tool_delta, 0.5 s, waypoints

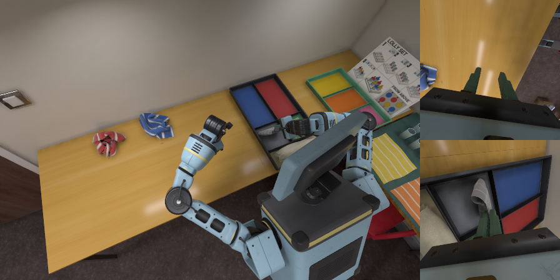R 415 1016 617, -22 85 48, -35 -53 77, 3. L 49 932 441, 0 100 0, 40 0 -92, 40. Base. Camera 1943, 4 89 46, 100 -4 0

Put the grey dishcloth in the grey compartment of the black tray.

R500461513496500500499 L500500500 B500500500
